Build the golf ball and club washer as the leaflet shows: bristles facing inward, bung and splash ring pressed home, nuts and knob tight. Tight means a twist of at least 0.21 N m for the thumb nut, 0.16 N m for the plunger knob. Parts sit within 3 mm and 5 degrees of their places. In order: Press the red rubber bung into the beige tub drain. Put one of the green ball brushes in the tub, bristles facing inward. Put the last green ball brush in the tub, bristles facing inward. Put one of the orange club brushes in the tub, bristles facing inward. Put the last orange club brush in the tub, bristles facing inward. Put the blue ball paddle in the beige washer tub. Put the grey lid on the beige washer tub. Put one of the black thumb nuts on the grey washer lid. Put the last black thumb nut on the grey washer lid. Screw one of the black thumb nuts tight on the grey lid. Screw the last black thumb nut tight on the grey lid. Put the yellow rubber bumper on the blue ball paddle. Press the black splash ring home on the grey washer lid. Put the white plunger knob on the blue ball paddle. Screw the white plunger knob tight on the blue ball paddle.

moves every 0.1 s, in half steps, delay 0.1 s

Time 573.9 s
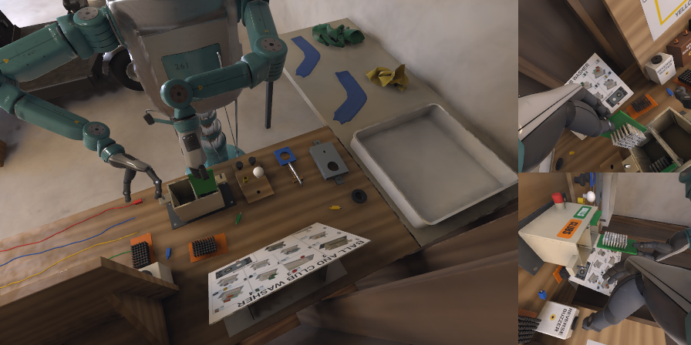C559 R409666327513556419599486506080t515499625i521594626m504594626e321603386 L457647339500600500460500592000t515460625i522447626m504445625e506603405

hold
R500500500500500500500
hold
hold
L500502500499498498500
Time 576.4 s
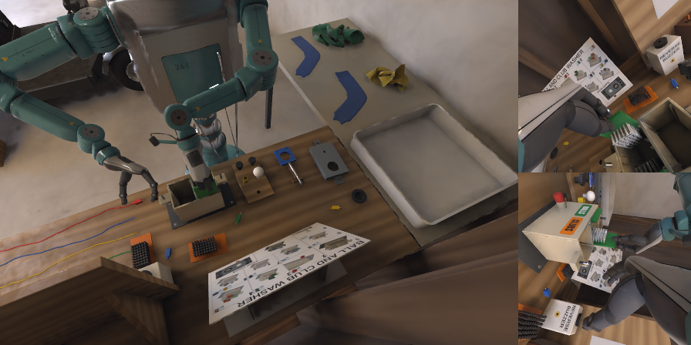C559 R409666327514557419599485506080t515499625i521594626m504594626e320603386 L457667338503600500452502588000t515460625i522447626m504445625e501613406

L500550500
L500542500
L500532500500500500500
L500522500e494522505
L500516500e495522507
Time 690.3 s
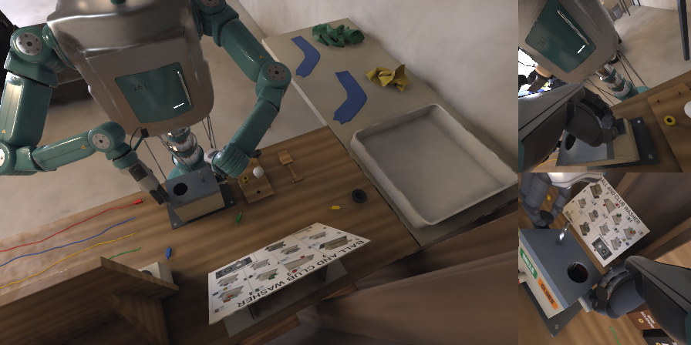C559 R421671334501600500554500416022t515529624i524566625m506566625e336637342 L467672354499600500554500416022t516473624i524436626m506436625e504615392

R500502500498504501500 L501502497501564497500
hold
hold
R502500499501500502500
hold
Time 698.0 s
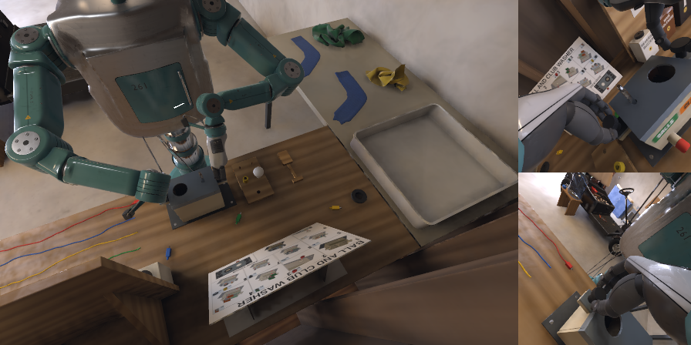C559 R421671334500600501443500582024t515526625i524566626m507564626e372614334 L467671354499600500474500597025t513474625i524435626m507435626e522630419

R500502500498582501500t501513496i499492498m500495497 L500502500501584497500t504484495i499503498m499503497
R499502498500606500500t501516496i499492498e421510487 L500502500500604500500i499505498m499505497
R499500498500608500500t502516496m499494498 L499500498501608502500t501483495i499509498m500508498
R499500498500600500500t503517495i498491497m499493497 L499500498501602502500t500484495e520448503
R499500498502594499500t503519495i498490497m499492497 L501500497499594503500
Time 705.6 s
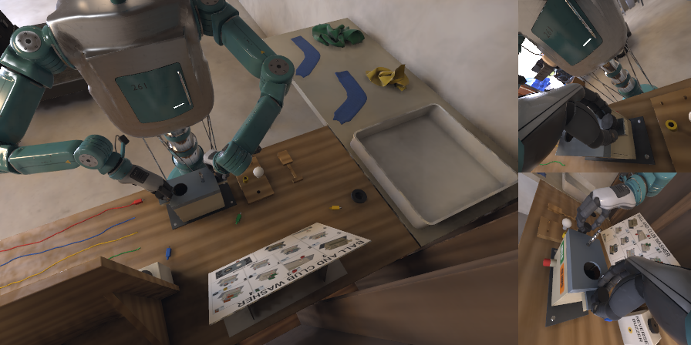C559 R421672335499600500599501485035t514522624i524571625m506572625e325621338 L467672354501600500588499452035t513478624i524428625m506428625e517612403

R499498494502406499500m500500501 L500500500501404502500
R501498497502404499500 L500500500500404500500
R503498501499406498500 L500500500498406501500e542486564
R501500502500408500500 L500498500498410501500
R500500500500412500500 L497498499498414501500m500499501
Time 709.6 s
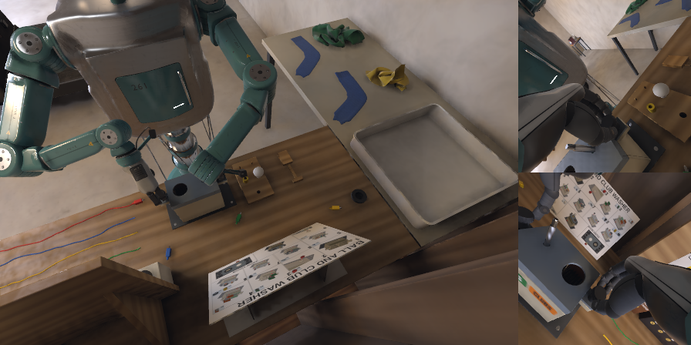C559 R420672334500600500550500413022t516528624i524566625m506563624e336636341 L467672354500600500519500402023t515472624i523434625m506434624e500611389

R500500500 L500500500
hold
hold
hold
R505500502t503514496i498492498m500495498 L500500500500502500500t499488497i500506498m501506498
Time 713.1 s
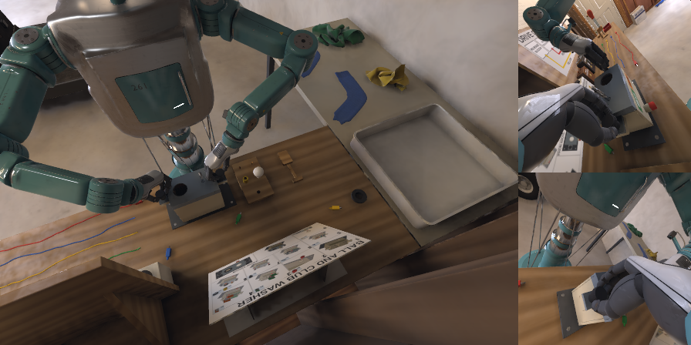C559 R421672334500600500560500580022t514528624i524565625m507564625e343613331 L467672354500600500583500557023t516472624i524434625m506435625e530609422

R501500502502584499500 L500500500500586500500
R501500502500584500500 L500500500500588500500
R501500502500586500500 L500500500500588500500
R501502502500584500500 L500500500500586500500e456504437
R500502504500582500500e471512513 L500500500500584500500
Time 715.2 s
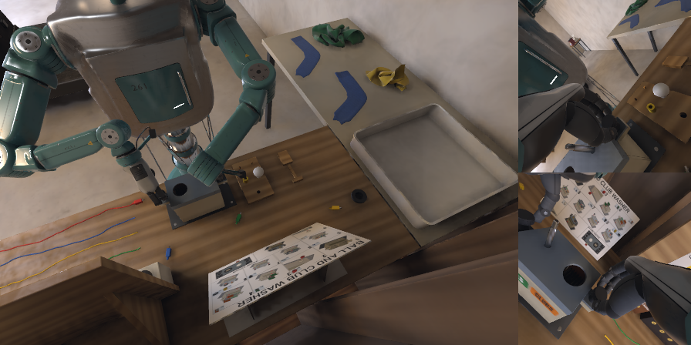C559 R420672334501600500550500413022t514528624i524566625m505565625e336630338 L467672354500600500518500402023t514472624i523434625m506435625e500610388

R507502501499490503500t500499500i500501500m500501500 L500500500498492501500t501501500i500499500m500499500
R507502501499450503500t500499500m500501500 L500502500498452501500t501501500i500499500m500499500
R504502500499412503500t501499500i500502500m500502500 L500502500500412500500t500502500i500498500m500498500
R499502498500394500500t500499500i500503500m500502500 L500500500501394502500t500502500i500497500m500498500e564510550
R496500497500392500500t500494500i500507500m500506500e458438493 L500500500501394502500t500505500i500494500m500494500
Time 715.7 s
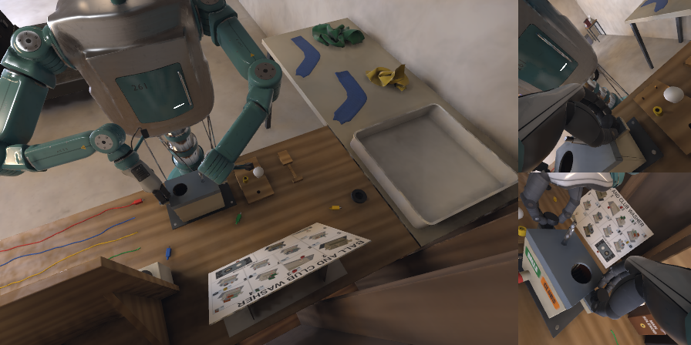C559 R422672335499600500581501442027t515525625i524567625m505567625e328624338 L467672354501600500557500418028t515475624i524432625m506432625e508612395

R498498496499400498500t500494500i500505500m501506500 L501500502501400502500i500496500
R500498496499406498500 L501500502501406502500i500497500
R500500496500408500500t500499500i500501500 L500500500498408501500e557496567
R501500497500408500500 L498500501498408501500
R502500499502408499500 L500498500499408503500t501501500
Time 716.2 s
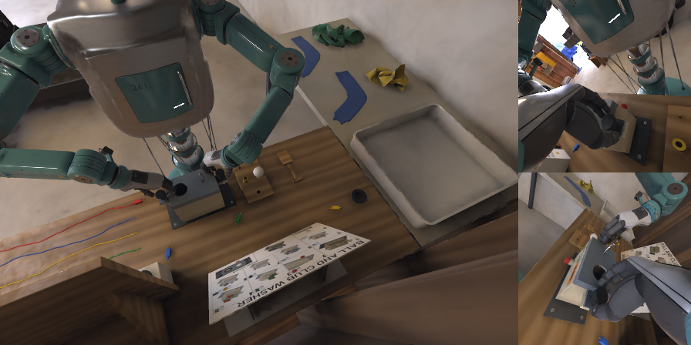C559 R421672334500600500598500517039t515520625i524573625m506574625e327616336 L467672354501600500599499483038t515479624i524427625m506427625e521612408

R503500501502408499500 L500500500501410502500
R501500502500410500500 L500500500500412500500t500501500
R500500500500414500500 L498500501500414500500
R500500500500418500500e576494490 L498500501499418503500e514506531
R500500500498420501500 L498500501499420503500e504542529
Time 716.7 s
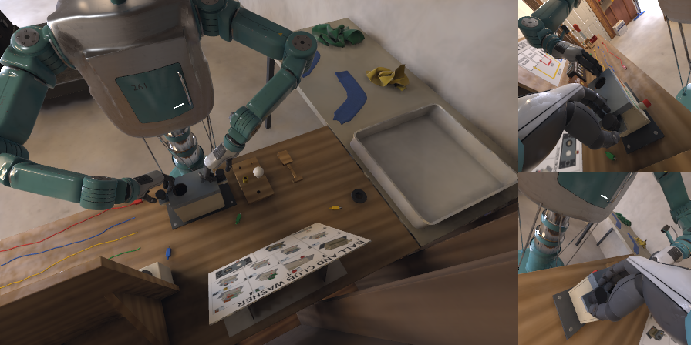C559 R421672334501600501549499587039t515520625i524573625m506574625e348617332 L467672354501600501576499565039t515480624i524427625m506427625e531609423

R500500500498410501500 L498500501500412500500e489580522
R500500500498398501500t500502500i500499500m500499500e594480503 L502498499499398498500t500499500m500501500
R500500500498390501500t500508500i500493500m500493500 L504498498499388498500t500494500i500506500m500507500e466570477
R499498498498390501500t500513500i500488500m500488500e582470511 L503498496497386499500t500489500i500511500m500512500
R499500498498422501500t500506500i500494500m500494500e558472508 L499500498497418499500t500489500i500511500m500511500
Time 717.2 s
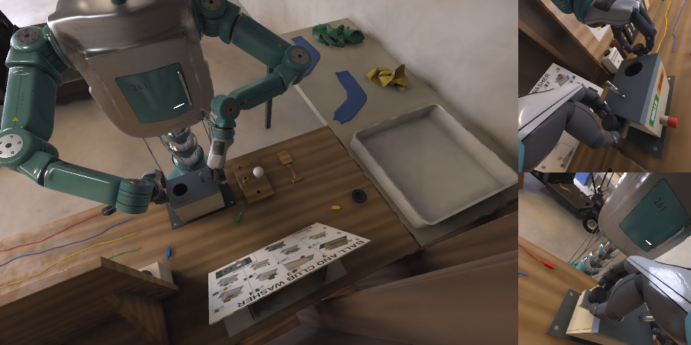C559 R421672334501600501464499593030t515524625i524569625m506570626e370612333 L467672354500600501498499600032t515477624i524430625m506431625e524627421

Rt501504498i499500499m500500499 L498500501499466498500t500495500i500504500m500505500
R500502500498526501500t501511496i498497498m500499498 L500502500502526499500t502496499i500500499m500502499
R500502500498576501500t501517495i498493498m500495497 L500504500502578499500t503489497i499504499m500505497
R500500500500602500500t501515496i499493498 L498502501502604499500t503482495i499508498m500508496
R499500503500608500500t501516496i499491498m500493498 L499502503500608500500t501482495e533446528
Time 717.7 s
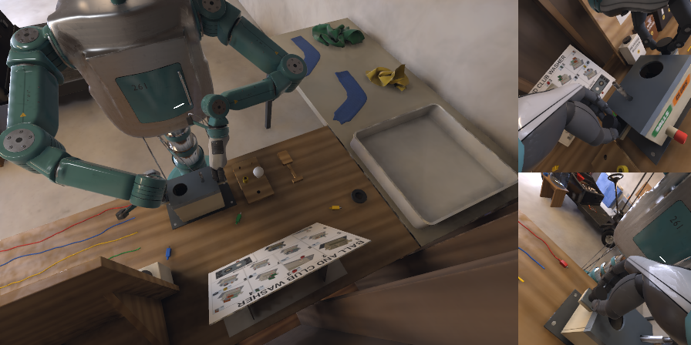C559 R421672334500600500473500596023t515528624i523567625m506566624e364613332 L467672354500600501508499600023t516473624i524434625m506436625e527624425

R499500503500602500500t502517495 L499502503501602502500t501481494i499510497m499510496
R501500502502594499500 L501502502499594503500e509458491
R501500502502590499500 L500502500498590501500t502482495
R501500502502592499500e415492506 L500502500500590500500
R501500502499592498500 L500500500500592500500
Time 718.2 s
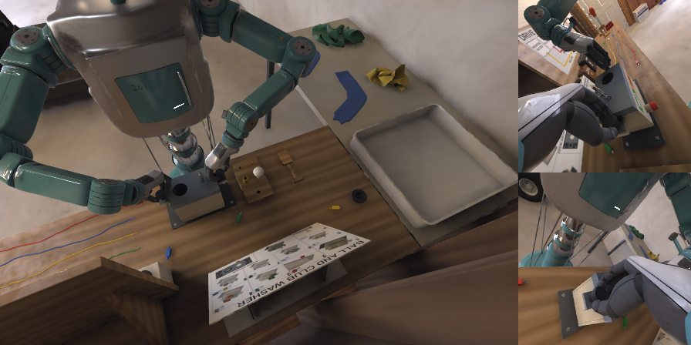C559 R421672334500600500558500581022t514528624i524566625m506564624e341614332 L467672354500600500582500558022t515472624i524435625m506436625e529615422

R501500502499590498500 L501500502500592500500
R501500502500588500500 L499500503500590500500
R502500504500586500500 L501500502500588500500
R503502505502582499500e468504512 L501500502500586500500
R503502505501582497500e475538517 L501500502500584500500
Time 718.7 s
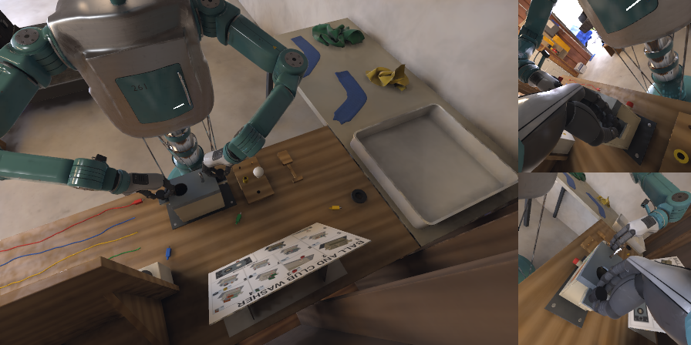C559 R421672334499600500599501515022t513528624i524565625m506564624e327611334 L467672354499600500598501480022t515473624i524435625m506436625e519617407

R503502505500586500500t505518495e488572524 L500500500499588498500e445484434
R502502504498598501500e509582522 L500500500499598498500
R504502503497608499500 L500500500499606498500
R504502503499614498500t507518495 L503500501500610500500e432476443
R504500503499594498500 L503500501500590500500e451466458
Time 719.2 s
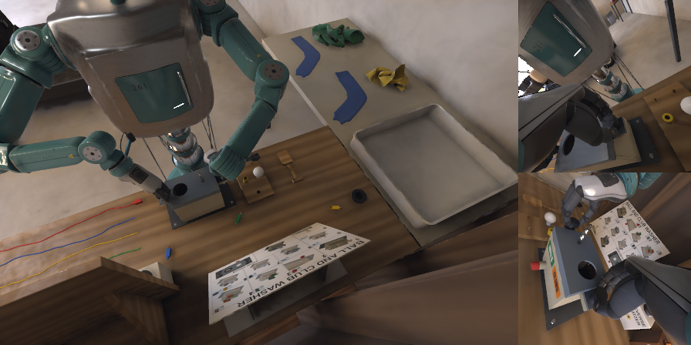C559 R421672334500600500575500434022t512528624i524565625m506565624e332628338 L466672354499600500548500412022t516473624i525435625m506436625e503613391

R504500503498550501500 L502500499499548498500
L502500499499514498500
Lt500482495i498510497m500509497
L502500499500500500500
Rt507518495m499494498
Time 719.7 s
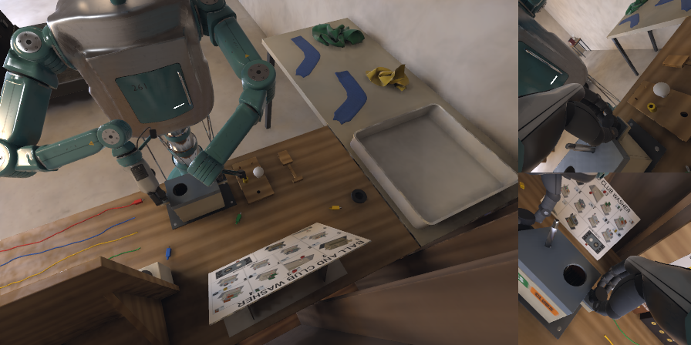C559 R421672334500600500550500413022t513528624i524566625m506565624e337631338 L466672354500600500518500402022t515473624i524435625m506436625e500610388

R502500499500500500500
hold
R503500501
R503500501
Rt505516496m500495498 Lt501484496i498509498m500508497
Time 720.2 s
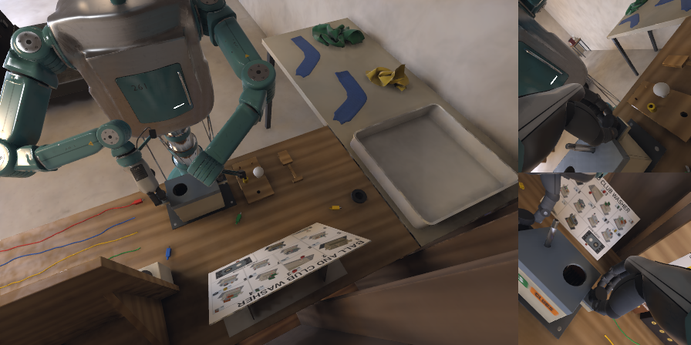C559 R420672334501600500550500413022t515528624i524566625m505564624e336631339 L466672354500600500518500402022t515472624i524435625m506436625e500610388

R504500500t502507498i500497499m500498499 Lt500493498i499504499m500504499
R507502501t500499500i500501500m500501500 L503500501t500501500i501500500m500499500
R507502501498468501500t500499500 L503500501500470500500t500501500i500499500
R505502502499424503500t501499500i500502500m500502500 L502500499500426500500t500501500i500498500m500498500
R500502500499398503500t501499500i500503500m500502500 L500502500500398500500t500502500i500498500m500498500e562510545
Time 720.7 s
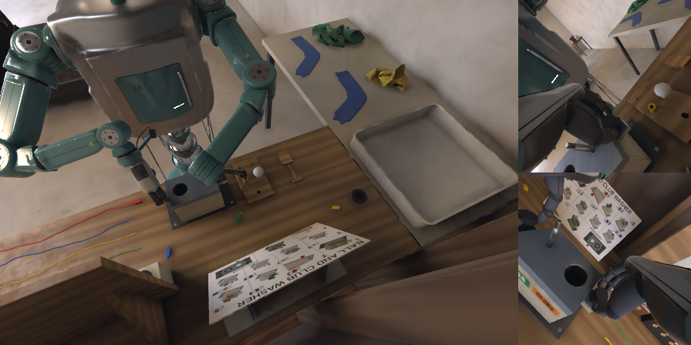C559 R421672334500600500563500422026t514526624i524567625m505566625e332628338 L467672354500600500532500405026t514474624i524433626m506434626e503611391

R499502498500392500500t500497500i500504500m500503500e450442495 L500502500500392500500t500504500i500496500m500497500
R498500496502396499500t500494500i500505500m501506500 L500498500500396500500t500506500i500494500m500492499
R498498496500404500500 L501498502501402502500m500494499
R500500496499408498500t500497500 L499500503499406503500m501496500
R501500497499408498500 L498500501499408503500t501501500e554498569
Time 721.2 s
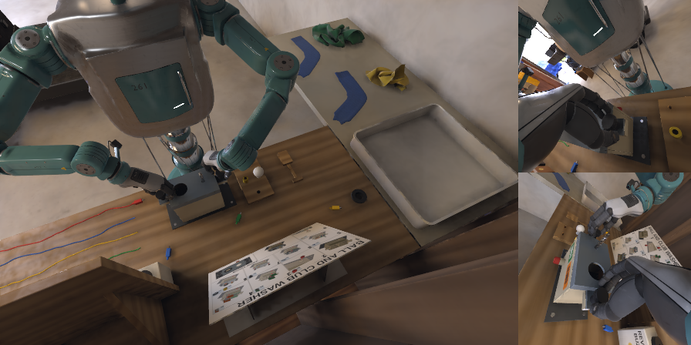C559 R421672334499600500600501502038t515520624i524573625m506573625e327617336 L467672354501600500595499469039t514480624i524427626m506426625e520613407

R501498497502408499500 L498500501499408503500
R500498500502408499500 L501500502501408502500
R501498502500410500500 L501500502501410502500m500501500e533476550
R501500502500412500500 L500500500498414501500
R502500499500416500500 L496500502498418501500e518496534
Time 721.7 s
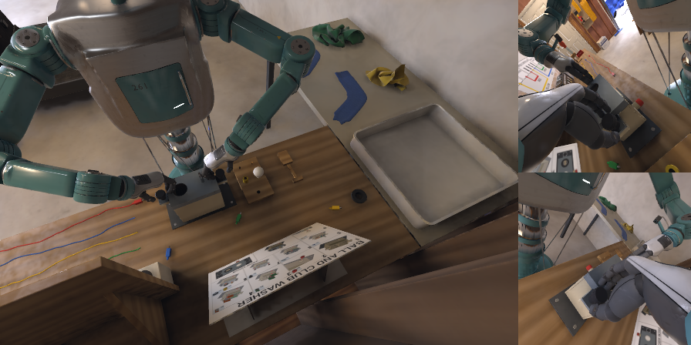C559 R421672334500600500567500575038t515520624i524573625m506573625e342618333 L467672354501600500588499548039t515480624i524426626m507426626e530608421

R502500499498418501500e579490492 L495498503501420502500e507534530
R500502500498414501500 L498500501501416502500e496568527
R500500500498404501500e592478499 L502500499500402500500e482586514
R500502500498394501500t500505500i500496500m500497500 L503500496497390499500t500496500i499505500m500505500
R499500498498388501500t500511500i500491500m500491500e591476509 L502498495497386499500t500495500i499506500m500506500
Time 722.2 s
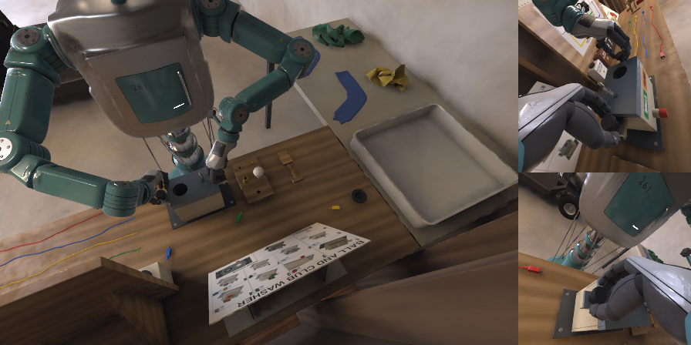C559 R421672334501600501491500600038t515520624i524573625m506573625e364615332 L467672354500600501527499596039t515480624i524426626m507427626e528623425

R499500498498404501500t500512500i500489500m500489500e573468510 L501498497497404499500i500506500m500506500
R499500498496448502500t500502500i500498500m500498500 L500498500499446498500t500496500i500506500m500506500
R500500500496502502500t501511496i499495498m500499498 L500500500501500497500t500496500i500506500m500506500
R500502500498558501500t502523491i498489496m500492496e464504492 L500504500502558499500t500501500i500506500m500506500
R500500500500594500500t504532487i498484495m499487495 L501504502502596499500t500496499i500503499m500502499
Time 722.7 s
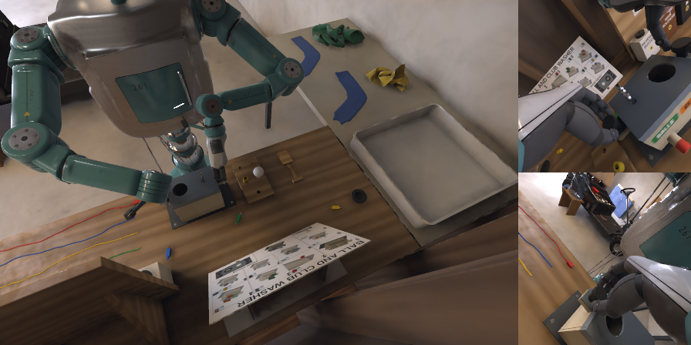C559 R421672334500600500450500587023t515528624i524567625m506566624e370611333 L467672354500600500482500598025t515475625i524435626m507436626e525627421

R498500501500606500500t504530488 L500504504502608499500t501482495i499508497m499507496
R498500501502606499500t505531487i497482494m500487495 L500502504501606502500t502469490i498514495m499512494e528446519
R499500503502600499500 L501500502501598502500t503467487i497518493m499515493
R499500503502592499500 L501500502501592502500t503467487i497519493m500516493
R499500503500590500500 L501500502501592502500i496520493
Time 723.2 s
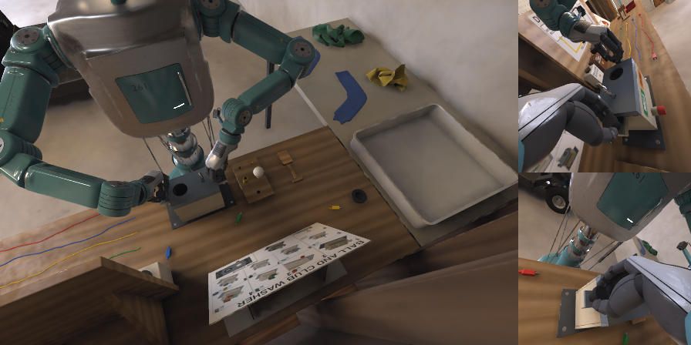C559 R421672334500600500531500595020t514529624i525566625m506564624e351614331 L467672354501600501561499580021t516472624i525435626m506437625e530617426

R500500504500592500500e417494509 L501500502501592502500
R500500504501592497500 L501500502500592500500m499517493
R500502504501588497500 L501500502500590500500
R500502504500586500500 L501500502500588500500
R502502504500584500500t507532486 L501500502500586500500
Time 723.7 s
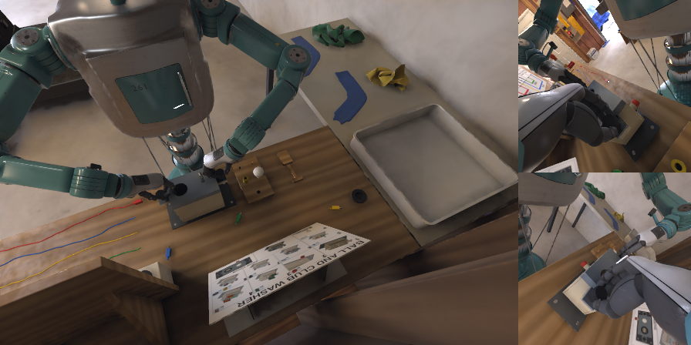C559 R421672334500600500594500535020t513529624i525566625m507564624e329612334 L467672354500600500600500502021t515472624i524435626m507437625e523617412

R503502505500582500500e472522515 L504500503500584500500e452492437
R503502505499584498500e482560523 L504500503500584500500
R503502505499594498500e500582525 L504500503499594498500e441480434
R505502504499606498500 L504500503499604498500
R505502502499612498500t509532486 L503500501499610498500t504471489i497518493m499515493
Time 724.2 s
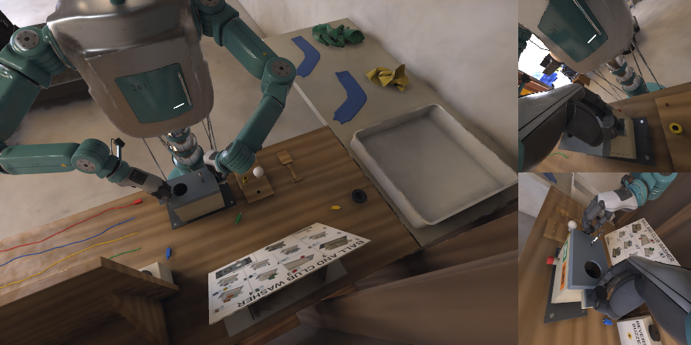C559 R420672334499600500591501457020t513530623i525566625m507564624e327625339 L467672354499600500570501429021t515472624i524435626m507437626e508615395

R505500502499604498500 L503500501499604498500t504468487i497520493m499517492e440468450
R505500502499568498500 L504500500501566497500t503474491i498517494m499513494
L504500500501526497500t503477492i498515495m499511495
Lt503474490i497516494m499513494
R507500501498500501500 Lt504471488i497518493m500515493
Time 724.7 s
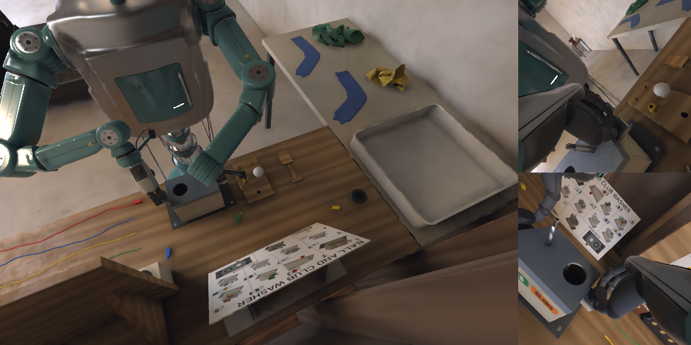C559 R420672334501600501550500413020t514529624i525566625m507564624e336632339 L466672354500600501517501401021t515473624i524436626m506437625e499610388

Lt504467487i497520493m500516493
hold
R502500499500500500500 L503500501500500500500i496519493
hold
hold
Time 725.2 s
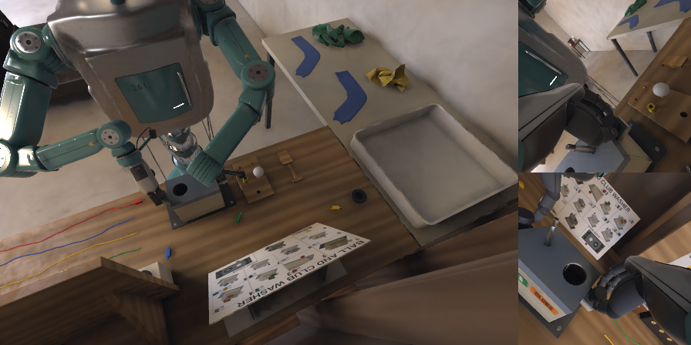C559 R420672334501600500550500413020t514529624i525566625m507564624e336632339 L466672354500600501517501401021t515473624i525436626m506437625e499610388

hold
R502500499500500500500 L500500500500500500500
hold
hold
hold
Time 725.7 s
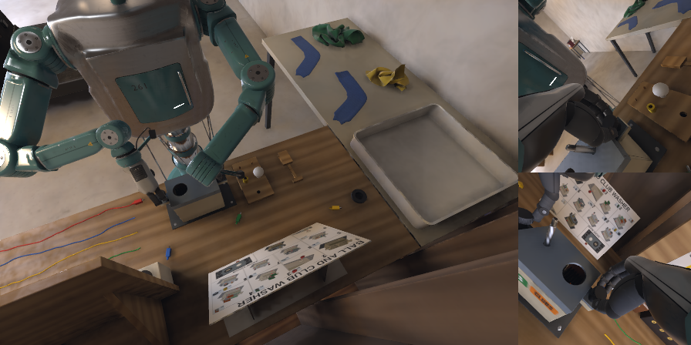C559 R420672334501600501549500413020t515529624i525566625m507564624e336632339 L466672354500600501516501401021t515473624i524436626m506437625e499610388

R500500500500500500500t507532486i496481494m499489496 L500500500500500500500
hold
hold
hold
R507500501498500501500t504526491i498484495m500492497 L502500499498498501500t504473491i497516495m500512495
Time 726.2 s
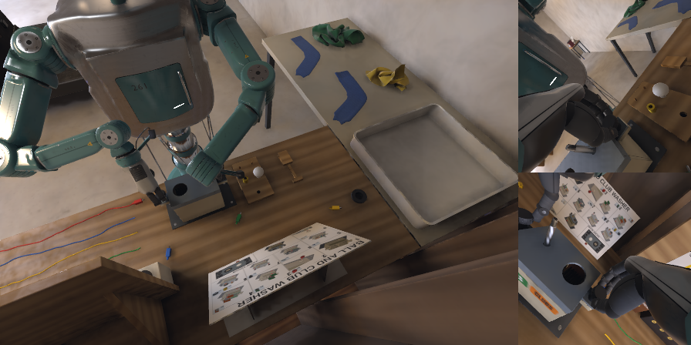C559 R420672334501600501549500413020t518529624i523567625m506563624e336632339 L466672354501600501516501401021t515473624i524436626m506438625e499611388

R510500502498492501500t501510497i499494498m500497499 L504502498498490501500t501489497i499506498m500505498
R510500502498456501500t499500500i500501500m500501500 L504502500498456501500t500501500i500499500m499500500
R510502502500416500500t500499500i500502500 L504502498500420500500t500501500m500499500
R506502503500394500500t501499500i500502500m500502500 L504502498500400500500t500502500i500499500m500499500e560510546
R501502502500390500500t501500499i500503500m500502499e457442491 L504502498500398500500t501502500i500498500m500498500
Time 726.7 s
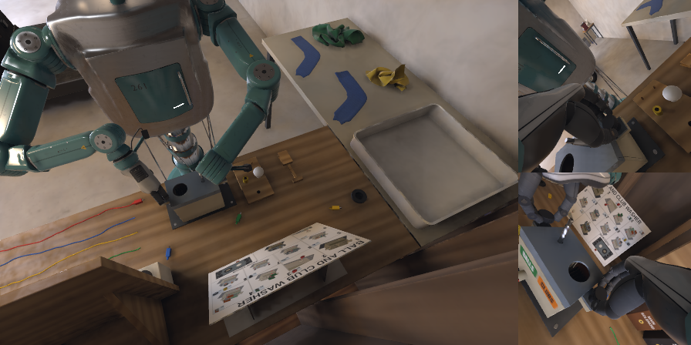C559 R421672334499600500579500439026t516526624i523568625m505565624e328626339 L467672354501600500552500415026t514475624i524434626m506435626e507612394

R499500498502398499500t500496499i500505500m500505500 L502500499499402503500t501504500i500495500m500496499
R500500496502406499500t499493500i501507500m501508501 L502500499499408503500t500506500i499491499m500492499
R501498497502410499500t498493500i501507500 L502500499501412502500t500504500i499494499e556498563
R500498500500410500500t498497501m501503501 L500500500500414500500m500496500
R500500500500406500500i500499500 L500498500500410500500
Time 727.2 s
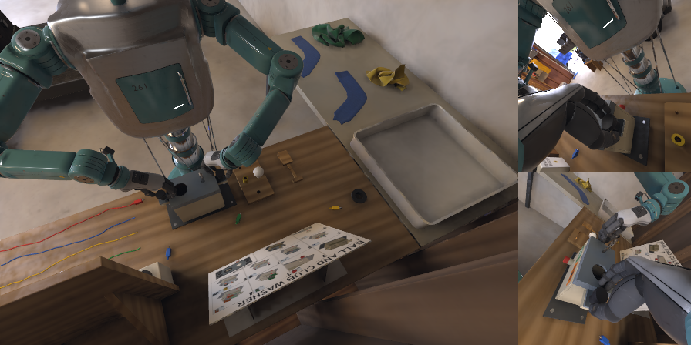C559 R421672334500600500597500523041t516519624i524577625m506574625e329618335 L467672354501600500598499482039t515480624i524426625m506426625e522613409

R500500500500400500500i500497500 L500500500498404501500
R503500501502396499500t500501500 L500500500499402503500e538478559
R501500502502402499500 L499498498499408503500
R499500498500408500500 L498498501501414502500t500499500m500501500e515508537
R499500498498408501500 L496500502500414500500t500495500i500504500m500505500e506550537
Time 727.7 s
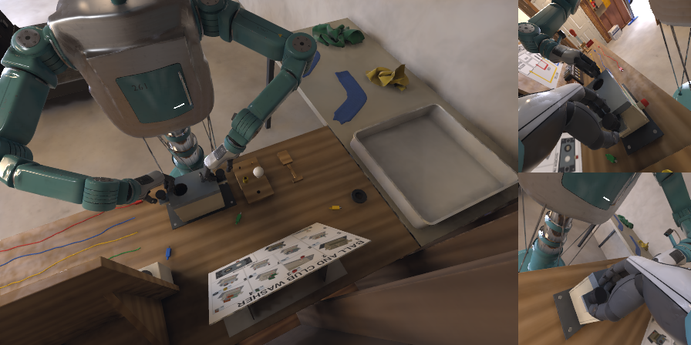C559 R421672334501600501545499590039t515519624i524574625m507574625e349619332 L467672354501600501579499561040t515480624i523426625m506426625e530610423

R501502502498404501500 L500500500500410500500e492574529
R501502502498400501500t500505500i500495500m500495500 L504498498498426501500t500496500i500504500m500505500
R500500500496394502500e590472507 Lt500497500i500504500m500505500
R499500498496416502500t500505500i500495500m500495500e565464504 L500500500499508498500t500497500i500504500m500505500
R499500498497458504500t500504500i500495500m500495500 L500502500500544500500t500497500i500504500m500505500
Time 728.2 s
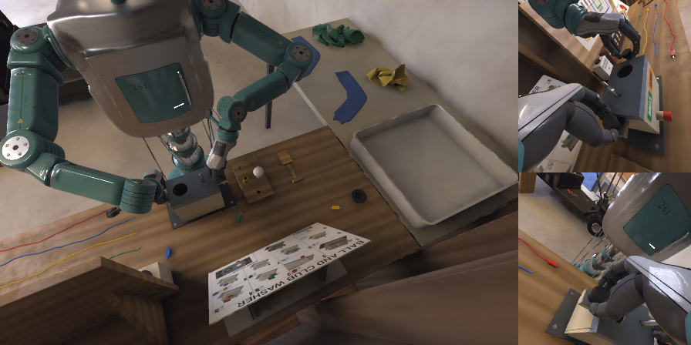C559 R422672334501600501459500591031t515523624i524570625m506569625e370613333 L467672354500600500537500593028t515475624i523432625m506433625e529620426

R499500498499508503500t500504500i500496500m500495500 L500500500500564500500t500502500i500504500m501500500
R497500499498552501500t500504500i500501500m500495500 L500500500500570500500t500494499i500502500m500503499
R497500499500578500500t500505500m500499500 L500500500500572500500t502481494i499508497m500509496
R500500500500586500500t501512497i499493498m500494497 L500500500500572500500t503469489i498514495m499515493
R500500500500582500500t503524491i498486496m499488494 L500500500500572500500t503469488i498516495m499516493
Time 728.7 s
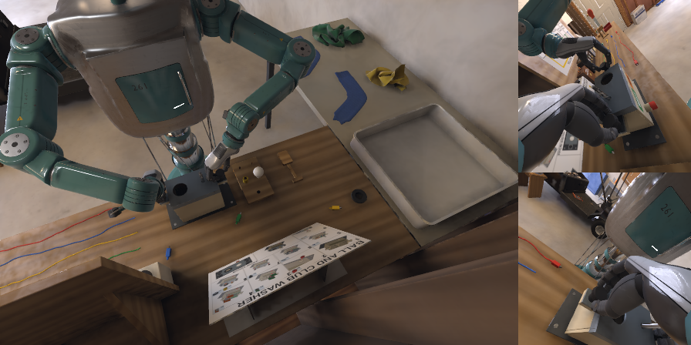C559 R422672334500600500487500599025t514527625i524569625m507565626e361615332 L467672354500600500581500558022t516472624i524433625m506435625e529616423

R498500501500576500500t506533485i498482494m499484492 L498500501500572500500t503469488i498517495m499516493
R498500501502572499500i498483495 L498500501500572500500
R499498503502570499500t506533486m499485494e429500503 L499500503500572500500
R499498503500570500500 L499500503500572500500m500516493
R499498503500570500500t507532486 L499500503500572500500
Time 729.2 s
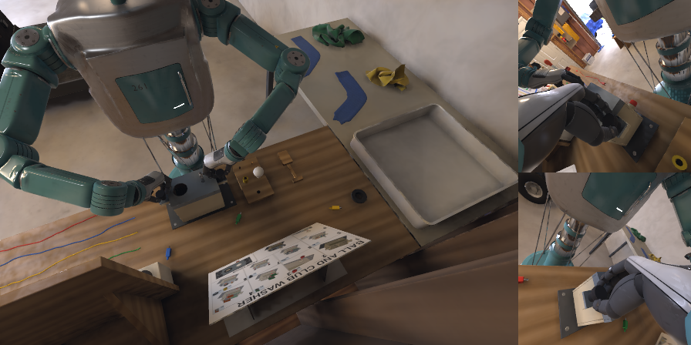C559 R422672333500600500552500586019t513529624i525566625m506562624e344616332 L467672353500600500600500497021t515471624i524434625m506436625e522618411

R500498504500570500500 L501500502500572500500
R498498505499570498500 L501500502500572500500e457492448
R499498507499570498500 L502500504499572498500
R499500507502570499500t508533486i496483494m500488494 L502500504499570498500t502475491i497513496m499513495
R502498508502568499500e465486507 L504500503499570498500
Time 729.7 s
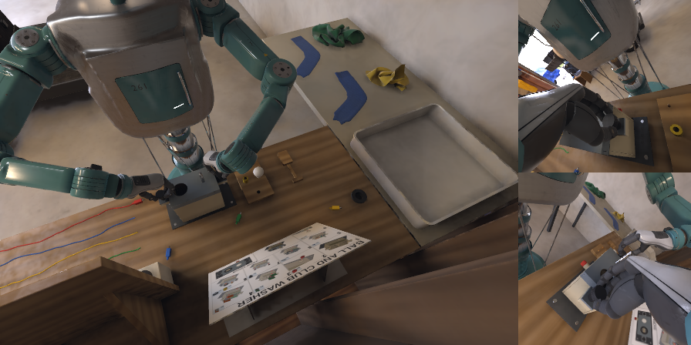C559 R421673333500600499592500538019t512529624i525565625m505561624e330615335 L467672353499600500578501437021t515471624i524434625m506436625e510617398

R502498508500568500500 L504500503499572498500t502472489i498515495m499515494
R502500508500568500500 L503500501499572498500t503469487i498517494m500516493e457474461
R502500508502570499500 L503500501499572498500e461456464
R504500507502570499500t509533486m500488495 L505500502499556498500t501469487e473460474
R505500506499570498500 L507500501500528500500t499469487
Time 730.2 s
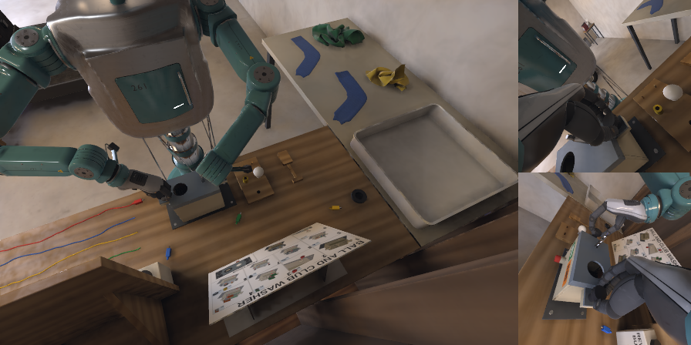C559 R421673333500600500597500477019t513529624i524566625m505561624e325616336 L466672353499600500525500403021t518471624i523433625m506438625e500610388

R506498508499570498500
R508498507500570500500
R510498506500568500500 L509500500499500498500
R510498506499568498500 Lt497469487m500513494
R509498504499554498500t511533486i497482494
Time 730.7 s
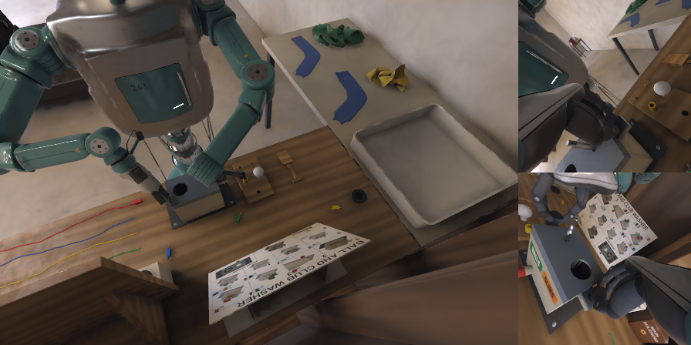C559 R420673333500600500566500425019t512529624i524565625m505561624e334625336 L466672354499600501518501402021t518471624i523433625m506438625e499610388

R511498503499528498500
hold
R511498503500502500500
hold
Lt496469487
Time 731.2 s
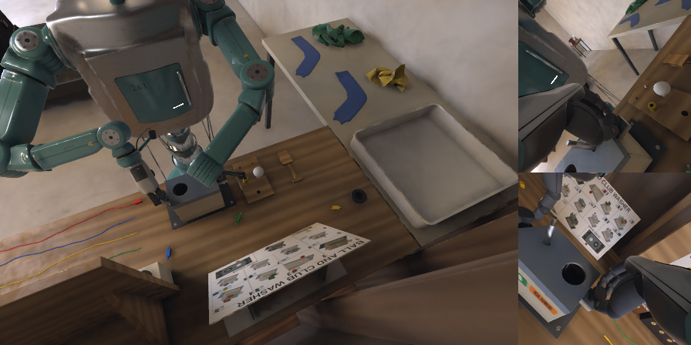C559 R420673334500600500550500413019t512529624i524565625m505561624e337626336 L466672354499600501518501402021t518471624i523433625m506438625e499610388

L509500500499502498500
Rt513533485m500489495 L509500500499508498500
L507500501499514498500
L507500501499518498500
L509500500499518498500t495469487
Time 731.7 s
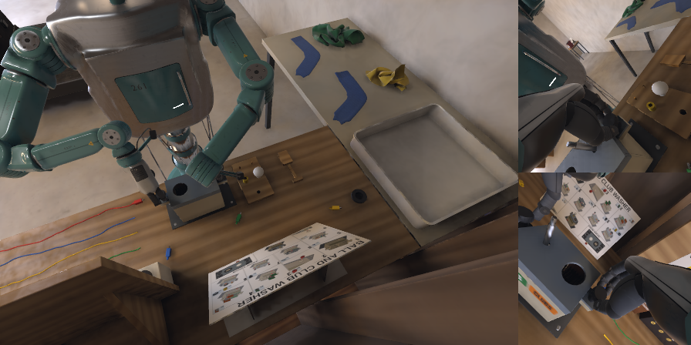C559 R420673334500600500550500413019t512529624i524565625m505561624e337626336 L466672354500600501512501401021t517471624i523433625m506438625e498610387

L509500500500514500500
hold
hold
R503500501500500500500
Rt514534485i496481493
